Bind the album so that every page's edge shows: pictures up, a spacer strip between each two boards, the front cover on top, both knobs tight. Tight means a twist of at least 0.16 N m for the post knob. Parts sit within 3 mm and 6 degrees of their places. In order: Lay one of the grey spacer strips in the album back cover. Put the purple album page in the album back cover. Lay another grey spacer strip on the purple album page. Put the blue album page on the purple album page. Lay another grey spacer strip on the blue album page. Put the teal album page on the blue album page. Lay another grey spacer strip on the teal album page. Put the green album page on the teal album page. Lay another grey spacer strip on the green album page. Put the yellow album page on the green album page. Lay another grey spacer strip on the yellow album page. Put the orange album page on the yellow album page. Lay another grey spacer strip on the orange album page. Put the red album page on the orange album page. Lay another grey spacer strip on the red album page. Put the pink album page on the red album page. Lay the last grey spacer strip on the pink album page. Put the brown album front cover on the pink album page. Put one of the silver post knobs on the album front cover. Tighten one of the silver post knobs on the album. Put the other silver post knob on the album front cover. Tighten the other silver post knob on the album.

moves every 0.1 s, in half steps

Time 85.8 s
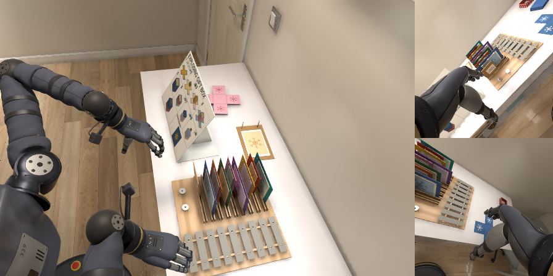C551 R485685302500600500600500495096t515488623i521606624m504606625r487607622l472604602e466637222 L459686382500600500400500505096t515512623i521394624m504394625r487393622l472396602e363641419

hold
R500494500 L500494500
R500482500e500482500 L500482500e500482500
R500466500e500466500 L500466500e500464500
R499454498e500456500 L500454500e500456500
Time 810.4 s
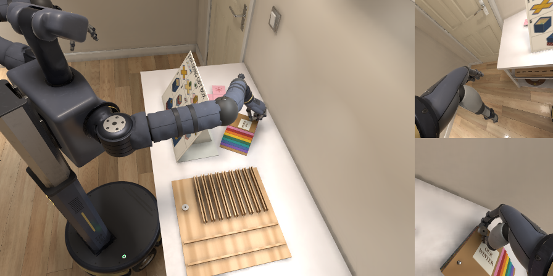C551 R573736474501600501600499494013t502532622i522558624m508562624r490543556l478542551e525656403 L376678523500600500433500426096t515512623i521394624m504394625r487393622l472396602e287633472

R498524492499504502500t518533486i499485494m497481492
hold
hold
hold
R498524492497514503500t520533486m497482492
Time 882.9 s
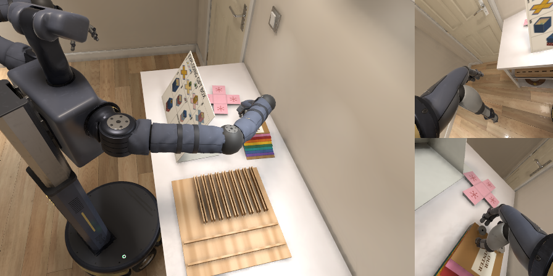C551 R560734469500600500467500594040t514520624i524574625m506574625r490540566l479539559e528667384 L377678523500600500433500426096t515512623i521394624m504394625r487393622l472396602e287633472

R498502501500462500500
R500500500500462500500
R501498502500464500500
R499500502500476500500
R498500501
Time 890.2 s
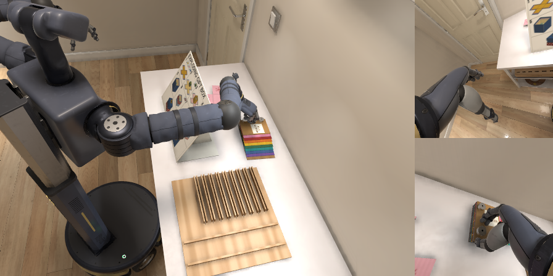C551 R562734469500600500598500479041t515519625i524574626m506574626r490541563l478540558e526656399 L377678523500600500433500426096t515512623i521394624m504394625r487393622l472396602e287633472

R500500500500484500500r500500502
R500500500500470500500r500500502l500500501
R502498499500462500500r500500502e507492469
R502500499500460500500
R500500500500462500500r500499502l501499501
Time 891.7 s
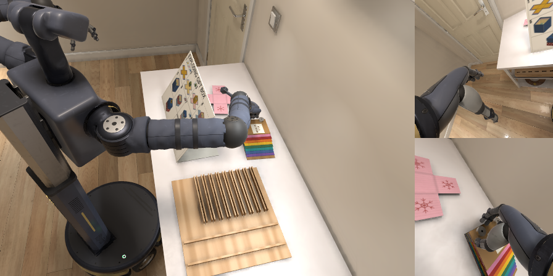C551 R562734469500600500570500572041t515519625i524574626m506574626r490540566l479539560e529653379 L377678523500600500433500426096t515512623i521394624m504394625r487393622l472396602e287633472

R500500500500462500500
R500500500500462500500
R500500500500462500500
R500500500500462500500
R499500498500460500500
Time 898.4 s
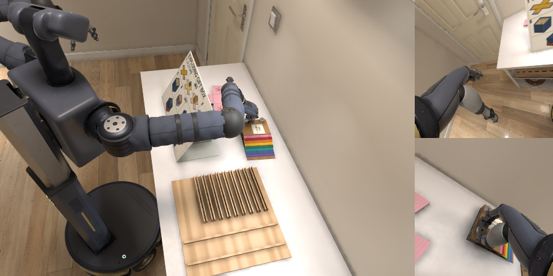C551 R562734468500600501600500507018t515530624i524562625m506563625r490542556l478541551e528655390 L377678523500600500433500426096t515512623i521394624m504394625r487393622l472396602e287633472

R499498498498538501500e492500538
R499498498498538501500 Le500500500
R500498500500536500500
R500498500500524500500
hold
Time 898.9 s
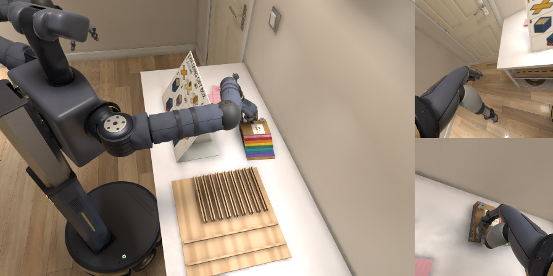C551 R562734468500600500598500478018t515530624i524562625m506563625r490542556l478541551e526656398 L377678523500600500433500426096t515512623i521394624m504394625r487393622l472396602e287633472

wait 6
Rt501507498i499496499m500497499
Rt500501500i500499500m500499500
Rt500498500i500502500m500502500
Rt500497500i500503500m500503500
Rt500497500i500504500m500504500
Rt500493500i500508500m500508500r500499502l500499501
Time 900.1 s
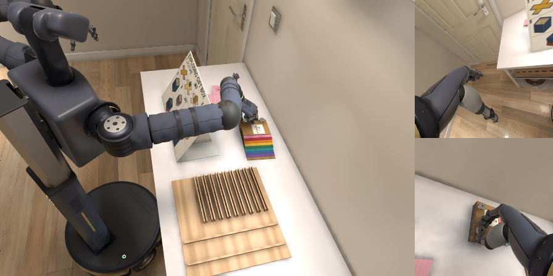C551 R562734468500600500598500478024t515527625i524565626m506566626r490542556l478541551e526656399 L377678523500600500433500426096t515512623i521394624m504394625r487393622l472396602e287633472

Rt500492500i500509500m500509500r500497503l500498505
Rt500494500i499507500r500498506
Rr500499504
Rr500500503
Rr500500502l501500502
R500498500r500500502
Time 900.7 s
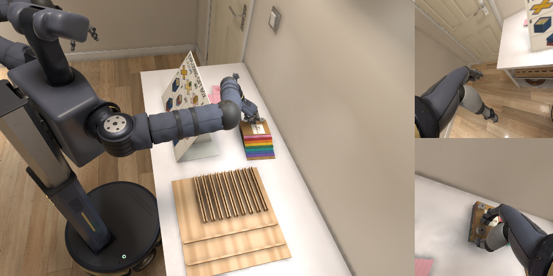C551 R562734468500600500598500478041t515519625i524574626m506575626r490540563l478539556e526656399 L377678523500600500433500426096t515512623i521394624m504394625r487393622l472396602e287633472

R500498500500492500500r500500502
R500500500500476500500r500500502l500500502
R500502500500464500500r500500502
R500500500500462500500l500500502
R500500500500462500500
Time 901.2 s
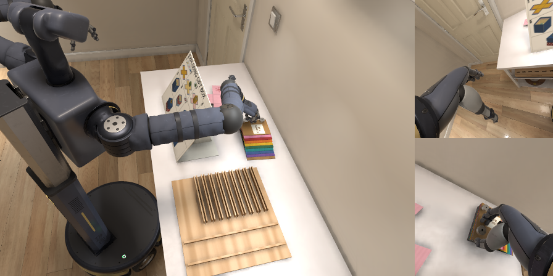C551 R562734468500600500600500500041t515519625i524574626m506575626r490540566l479539559e528655393 L377678523500600500433500426096t515512623i521394624m504394625r487393622l472396602e287633472

R500500500500460500500
R500500500500460500500
R500498500502462499500
R500498500502462499500e504492470
R500498500500462500500 Le500500500
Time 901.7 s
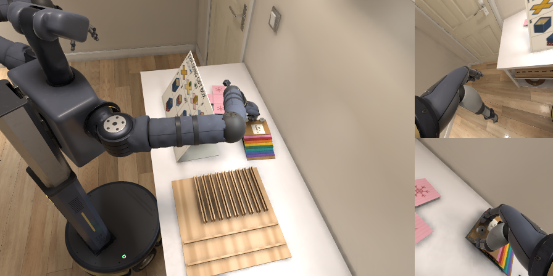C551 R562734468500600500593500536041t515519625i524574626m506575626r490540566l479539560e529654385 L377678523500600500433500426096t515512623i521394624m504394625r487393622l472396602e287633472

R500500500500462500500
R500502500501462502500
R501498502502462501500e501494481
R502500499502462499500
R500500500500462500500
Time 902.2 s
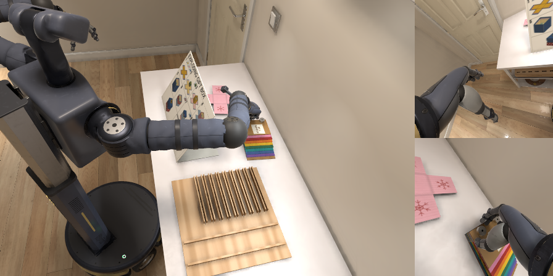C551 R562734468500600500575500566041t515519625i524574626m506575626r490540566l479539560e529654379 L377678523500600500433500426096t515512623i521394624m504394625r487393622l472396602e287634472

R500500500500462500500
R500500500500462500500
R500500500500462500500
R500500500500460500500
R499500498500460500500
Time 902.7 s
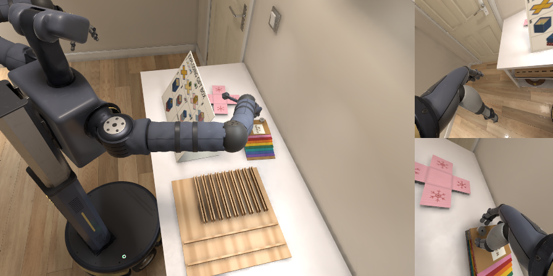C551 R562734469500600500547500588041t515519625i524574626m506575626r490540566l479539560e529655376 L377678523500600500433500426096t515512623i521394624m504394625r487393622l472396602e287634472

R499500498500462500500
R500500500500462500500
R500500500500460500500
R500500500500460500500
R498500501500460500500e500520513
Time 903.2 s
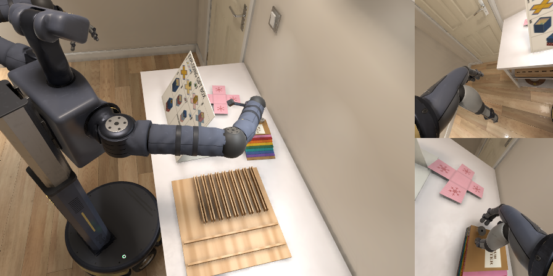C551 R562734468500600500513500599041t515519625i524574626m506575626r490540566l479539560e529662376 L377678523500600500433500426096t515512623i521394624m504394625r487393622l472396602e287634472

R498500501500460500500 Le500492500
R500498500500460500500
R499500498500462500500
R499502498500462500500
R500500500500462500500
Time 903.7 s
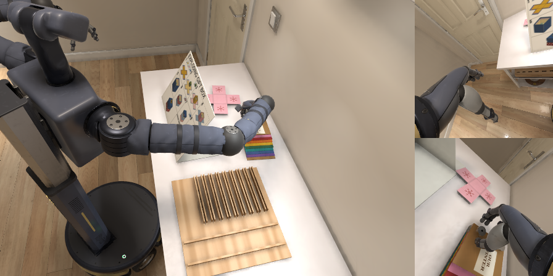C551 R562734468500600500477500597041t515519625i524574626m506575626r490540566l479539560e529666382 L377678523500600500433500426096t515512623i521394624m504394625r487393622l472396602e287633472

R500500500500460500500
R500500500500460500500
R500500500500462500500
R500500500500462500500
R500500500500470500500
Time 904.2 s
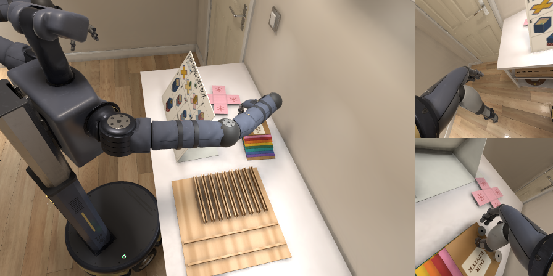C551 R562734468500600500444499583041t515519625i524574626m506575626r490540566l479539560e527670394 L377678523500600500433500426096t515512623i521394624m504394625r487393622l472396602e287633472

R498500501
hold
hold
hold
hold
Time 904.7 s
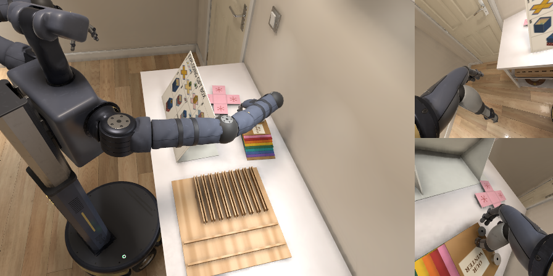C551 R562734468500600500439500580041t515519625i524574626m506575626r490540566l479539560e526670396 L377678523500600500433500426096t515512623i521394624m504394625r487393622l472396602e287633472

hold
R500500500500498500500
Rt500505500i500495500m500495500
R500500500500500500500t500506500i500494500m500494500
Rt500506500i500494500m500494500
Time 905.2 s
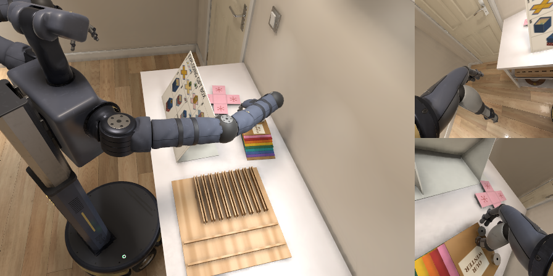C551 R562734468500600500439500579033t515522625i524570626m506571626r490540566l479539560e526670397 L377678523500600500433500426096t515512623i521394624m504394625r487393622l472396602e287633472

Rt500505500i500494500m500494500
Rt500505500i500494500m500494500
Rt500505500i500494500m500494500
Rt500500499i500494500m500494500
Ri500494500m500494500
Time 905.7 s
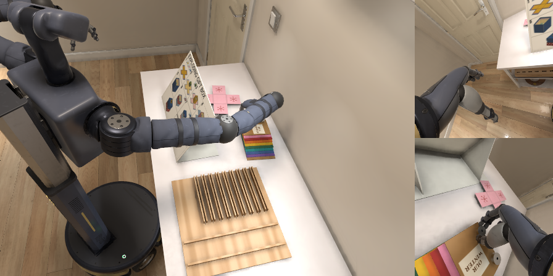C551 R562734468500600500439500579021t515527625i524562626m507563626r490540566l479539560e526670397 L377678523500600500433500426096t515512623i521394624m504394625r487393622l472396602e287633472

R500500500500502500500t500503499i500498499m500498499
R502500499500516500500t500509499i499498499m500497498r500500499l500500499
R503500497500530500500t501515497i499497498m499496497r500500497l500500497
R502500499500538500500t501516496i499494498m499494497l501500497
R501500502500540500500t502514496m499493497r500500497e511484453
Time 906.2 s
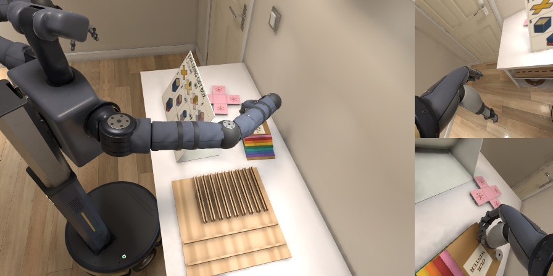C551 R562734468500600500455500589018t515529624i524561626m506562626r490540563l479539557e527670389 L377678523500600500433500426096t515512623i521394624m504394625r487393622l472396602e287633472

R501500502500540500500i499493498r500500497l501501498
R499498502500538500500l500500498
R501498502502538499500r500500497l500500498
R501498502502538499500r500500497l500500498
R502498499500538500500
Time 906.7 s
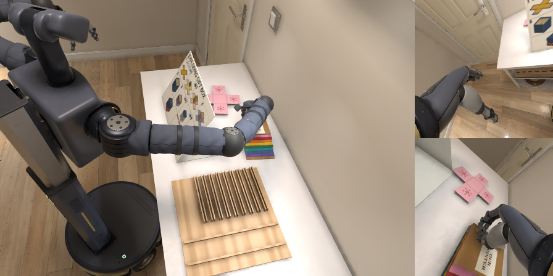C551 R562734469500600500489500599017t514529624i524561626m505562625r490540559l479540554e529666379 L377678523500600500433500426096t515512623i521394624m504394625r487393622l472396602e287634472

R502498499500538500500r500501498l500501498
R502498499500540500500
R502498499500540500500e502466491
R502500499500538500500t503513497i498492498r500501499l500501499
R500500500500538500500
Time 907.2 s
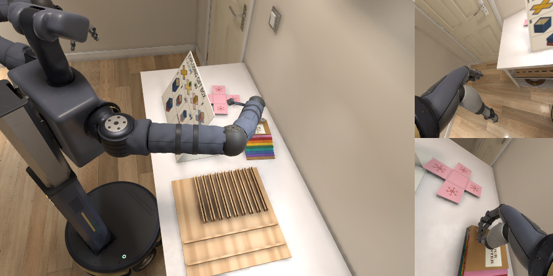C551 R563734469500600500524500597017t515529624i524561626m505562625r490541557l479541552e529659376 L377678523500600500433500426096t515512623i521394624m504394625r487393622l472396602e287633472

R500498500500540500500
R500498500500540500500i498492497r499501499l500501499
R499498498500540500500
R499500498500540500500
R502500499500540500500e500502506
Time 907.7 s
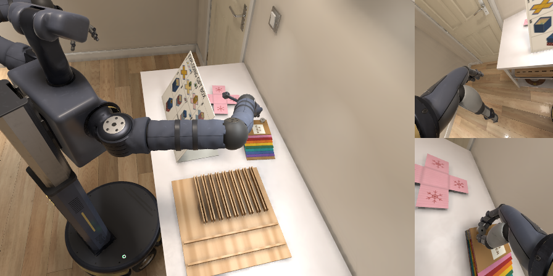C551 R563734468500600500557500582017t515529624i524561626m505562625r490542556l478542551e529653377 L377678523500600500433500426096t515512623i521394624m504394625r487393622l472396602e287633472

R502500499500540500500
R500500500500540500500
R500498500500538500500
R499498498500538500500
R499500498500538500500
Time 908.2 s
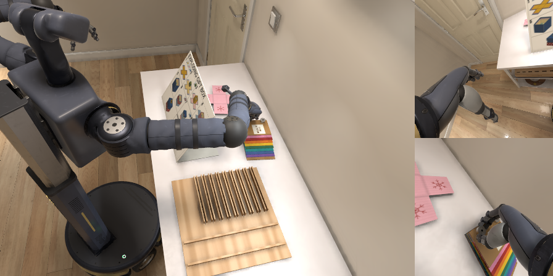C551 R563734468500600500582500557017t515529624i524561626m505561625r490542556l478542551e529654380 L377678523500600500433500426096t515512623i521394624m504394625r487393622l472396602e287634472

R500500500500540500500
R500500500498540501500
R500500500498538501500
R500500500500538500500
R499500498500538500500e496498535
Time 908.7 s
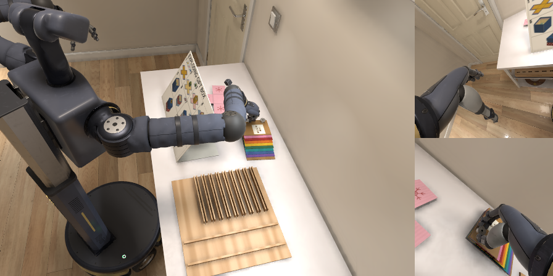C551 R563734468500600500597500524017t515529624i524561626m505561625r490542556l478542551e529655387 L377678523500600500433500426096t515512623i521394624m504394625r487393622l472396602e287634472

R499500498500538500500
R499498498500538500500
R500498500500540500500
R502500499498540501500
R502500499498536501500
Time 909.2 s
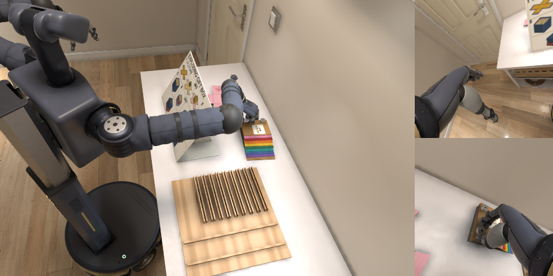C551 R563734468500600500599500488017t515529624i524561626m505561625r490542556l478542551e527656396 L377678523500600500433500426096t515512623i521394624m504394625r487393622l472396602e287634472

R500500500500522500500
hold
hold
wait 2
Rt501513496m501495498r500501500
hold
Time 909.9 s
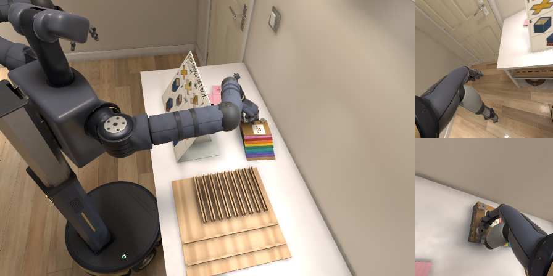C551 R564734468500600500598500479017t515529624i524561626m506561625r490543556l478542551e526657398 L377678523500600500433500426096t515512623i521394624m504394625r487393622l472396602e287634472

hold
R500500500t501507499i499496499m500497499
Rt500500501i500499500m499500500r500499500
Rt500499500i500502500m499501500
Rt500498500i500503500m500503500
R500502500t500497500i500504500m500504500
Rt500492500i500510500m500509500r500499502l500499501
Ri500511500m500510500r500498503l501497503
Rr500499506l501497504
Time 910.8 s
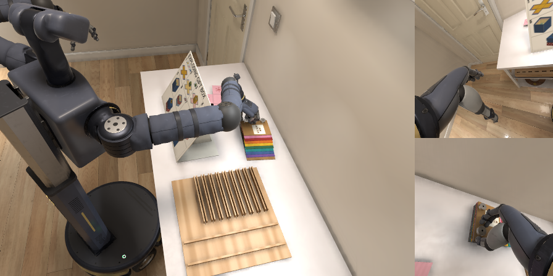C551 R564734468500600500598500479035t515521625i524571626m505571626r490541558l478541552e526657398 L377678523500600500433500426096t515512623i521394624m504394625r487393622l472396602e287634472

Ri500503500m501503500l501499505
Rm501501500r500500503l500500504
Rr500500502l500499503
Rr500500502l500500502
R500500500500492500500r500500502l500500502
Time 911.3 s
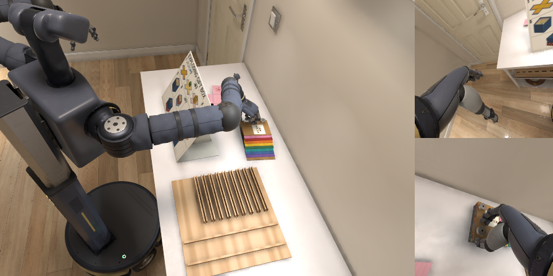C551 R564734468500600500598500479041t515519625i524574626m506574626r490540564l479539558e526657398 L377678523500600500433500426096t515512623i521394624m504394625r487393622l472396602e287634472

R500500500500476500500r500500502e505492482
R500500500500466500500r500500502
R502500499500462500500
R500500500500460500500
R500498500500462500500
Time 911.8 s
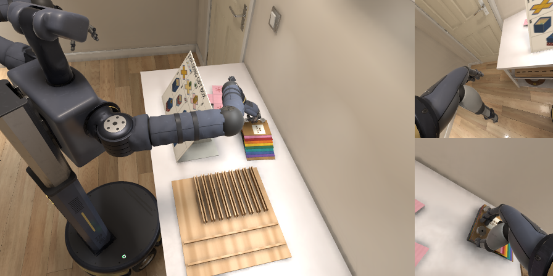C551 R564734468500600500600500508041t515519625i524574626m506574626r490540566l478539559e528655391 L377678523500600500433500426096t515512623i521394624m504394625r487393622l472396602e287633472

R500498500500462500500e505492467
R500500500502462499500 Le500500500
R500502500502462499500
R500502500500462500500e502496472
R501496502500462500500
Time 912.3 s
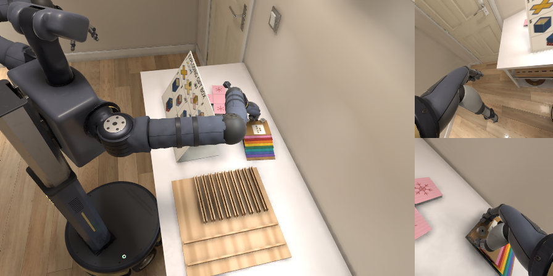C551 R563734468500600500591500542041t515519625i524574626m506574626r490540566l478539559e529655384 L377678523500600500433500426096t515512623i521394624m504394625r487393622l472396602e287633472

R500500500500462500500
R498502501501460502500
R500500500501462502500
R500498500502462499500
R500498500502462499500
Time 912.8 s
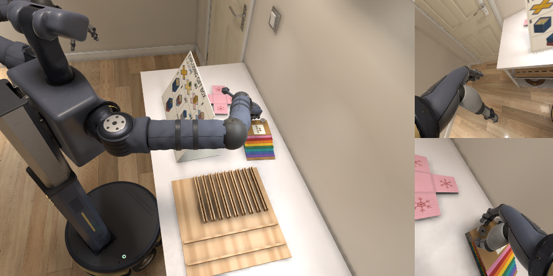C551 R563734469500600500570500571041t515519625i524574626m506574626r490540566l478539559e529655378 L377678523500600500433500426096t515512623i521394624m504394625r487393622l472396602e287633472

R500498500500462500500
R500498500500462500500
R500500500500460500500
R500502500500460500500
R499502498500462500500
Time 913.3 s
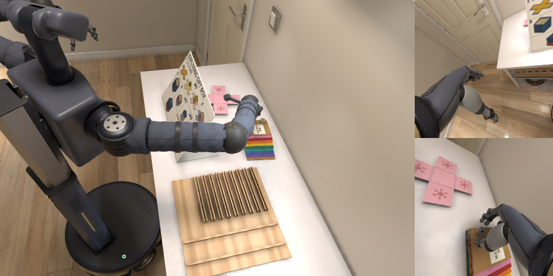C551 R563734469500600500540500591041t515519625i524574626m506574626r490540566l478539559e529657376 L377678523500600500433500426096t515512623i521394624m504394625r487393622l472396602e287633472

R499500498500462500500
R499500498500460500500
R499500498500460500500
R499500498500460500500
R500500500500460500500
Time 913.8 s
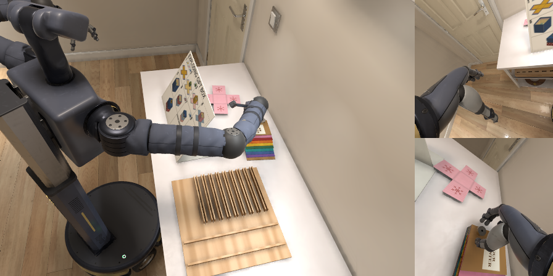C551 R563734468500600500506500600041t515519625i524574626m506574626r490540566l478539559e529664377 L377678523500600500433500426096t515512623i521394624m504394625r487393622l472396602e287633472

R500500500500460500500
R500500500500462500500e498512528
R500500500500462500500
R498500501500462500500
R499500498500460500500
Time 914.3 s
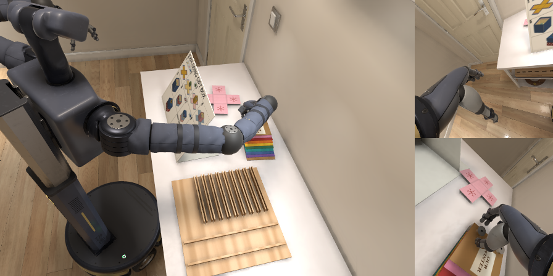C551 R563734468500600500470500596041t515519625i524574626m506574626r490540566l478539559e528668384 L377678523500600500433500426096t515512623i521394624m504394625r487393622l472396602e287633472

R499500498499460498500
R499500498500462500500
R500502500500462500500
R500500500500470500500
hold
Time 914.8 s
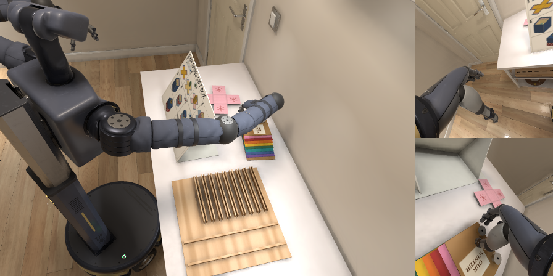C551 R563734468500600501440499580041t515519625i524574626m506574626r490540566l478539559e526671397 L377678523500600500433500426096t515512623i521394624m504394625r487393622l472396602e287633472

hold
hold
hold
hold
Rt500505500i500494500m500495500
